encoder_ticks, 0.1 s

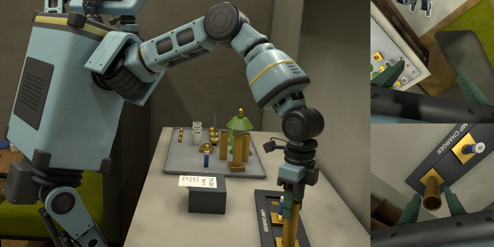R joints -22 132 -61 81 24 44 169, 200 -751 949, 0 -1 -100, 97 22 0, 49. L joints 3 139 37 119 138 -79 47, 353 249 1213, 0 0 -100, 0 100 0, 110. Torso joints 471. Base. Camera -516 -1195 1382, 62 73 -28, 77 -64 4
1798,3550,1352,2968,2326,2548,3969,49,2084,3628,2467,3400,3614,1152,2579,110,471,0,0,2048

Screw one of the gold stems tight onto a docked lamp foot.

1800,3550,1352,2968,2323,2548,3962,49,2084,3628,2467,3400,3614,1152,2579,110,471,0,0,2048
